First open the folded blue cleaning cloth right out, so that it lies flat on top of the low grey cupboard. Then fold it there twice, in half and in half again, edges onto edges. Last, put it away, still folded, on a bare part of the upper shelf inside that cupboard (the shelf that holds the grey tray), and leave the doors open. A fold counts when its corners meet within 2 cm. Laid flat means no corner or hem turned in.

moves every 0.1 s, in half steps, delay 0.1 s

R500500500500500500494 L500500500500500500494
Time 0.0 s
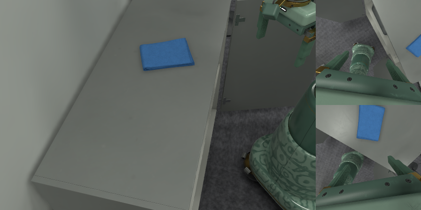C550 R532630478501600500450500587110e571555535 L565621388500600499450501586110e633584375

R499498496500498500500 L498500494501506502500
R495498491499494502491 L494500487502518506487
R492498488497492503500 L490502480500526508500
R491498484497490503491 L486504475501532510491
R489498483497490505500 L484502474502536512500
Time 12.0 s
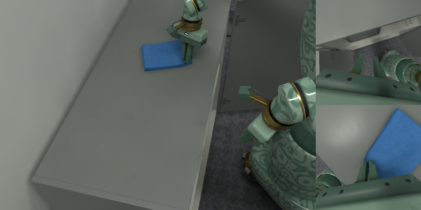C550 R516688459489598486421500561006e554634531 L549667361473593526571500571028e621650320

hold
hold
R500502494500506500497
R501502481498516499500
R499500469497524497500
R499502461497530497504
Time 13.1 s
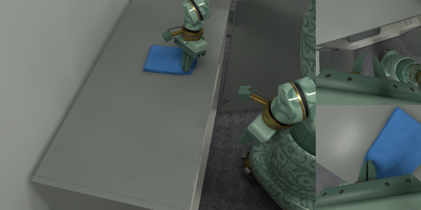C550 R516688446488598488448504585002e547641520 L549667361473593526571500571028e621650320

R497502442494536495500
R498502432495534497500
R499502419495536497500
R499502411494534495500
R497500407495530497500
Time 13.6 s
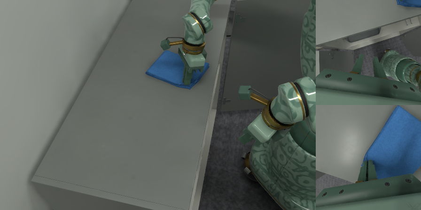C550 R515688429487599489478508597002e540646503 L549667361473593526571500571028e621650320

R497500407495526497500
R499502406494522500500
R499500413496516499500
R500500423498512499500
R499502446496510499500
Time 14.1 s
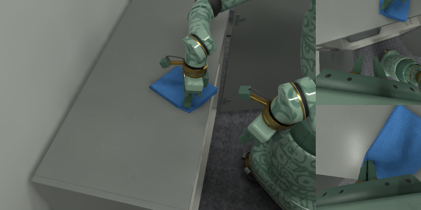C550 R513688405487599489501511599002e536647480 L549667361473593526571500571028e621650320

R501500475
R500500494
hold
R502502499500500500500
R502490508 L489504505
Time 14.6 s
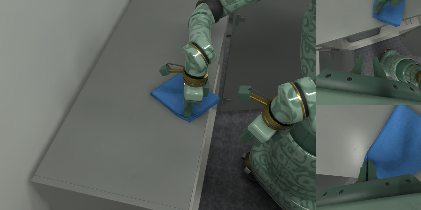C550 R513688398487598488505512599002e536647473 L549667361473593526571500571028e621650320

R502466522 L469508514499502498500
R501446539 L451512523
R501436554 L439516533
R502444562 L437516548
R502460564502500499500 L439512562498500501500e447496568
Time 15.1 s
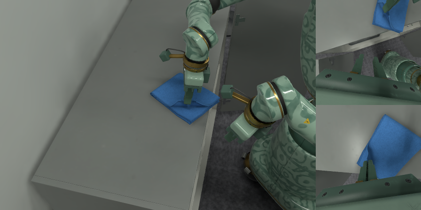C550 R514678406486598488505513599002e534641481 L539670365475593527572499570028e613650327

R503474566 L440510572
R503482568 L444510577
R504484570e513492565 L446508579
R504486570 L446508579
R503486566 L449508576
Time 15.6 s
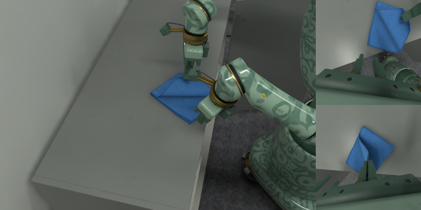C550 R515671423486598489505512599002e535636498 L523674384476593526572499570028e600646347

R503488558 L455506566
R503490539 L469502545
L487500519
hold
hold
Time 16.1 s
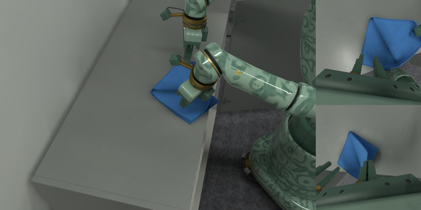C550 R515669436487598488505512599002e538633509 L513675398476593526572499570028e594639362

L501498502
hold
hold
hold
R502500501
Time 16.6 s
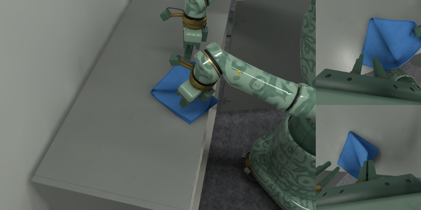C550 R515669435487599489505512599002e538633509 L513675398475593526572500570028e594639362

hold
hold
R500498500
L504508501
L515530500
L522548498
